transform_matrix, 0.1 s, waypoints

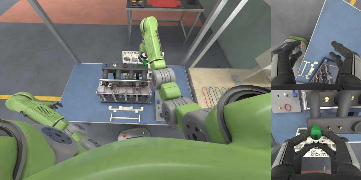R 633 -161 368, 0 0 -100, 18 98 0, 24, tips 19 -19 147, 18 21 147, -18 6 142, -18 -6 142. L 335 517 237, 0 -1 -100, 98 18 0, 84, tips 18 50 146, 18 -50 147, -18 -50 147, -18 50 147. Base. Camera 97 -8 934, 45 -7 -89, -14 -99 0
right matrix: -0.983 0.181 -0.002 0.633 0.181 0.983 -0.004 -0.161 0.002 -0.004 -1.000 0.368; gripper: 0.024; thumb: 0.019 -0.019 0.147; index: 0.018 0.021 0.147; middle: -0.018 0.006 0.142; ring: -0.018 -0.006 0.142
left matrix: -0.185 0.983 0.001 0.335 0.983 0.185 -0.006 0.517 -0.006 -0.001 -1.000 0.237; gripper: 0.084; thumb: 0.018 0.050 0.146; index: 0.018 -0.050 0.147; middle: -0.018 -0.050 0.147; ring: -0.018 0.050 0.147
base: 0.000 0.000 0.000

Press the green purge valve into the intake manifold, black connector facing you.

right matrix: -0.983 0.183 0.008 0.631 0.183 0.983 0.006 -0.162 -0.006 0.007 -1.000 0.364; gripper: 0.008; thumb: 0.019 -0.004 0.141; index: 0.019 0.000 0.139; middle: -0.018 0.001 0.139; ring: -0.018 -0.001 0.139
left matrix: -0.185 0.983 0.001 0.335 0.983 0.185 -0.005 0.518 -0.005 0.000 -1.000 0.237
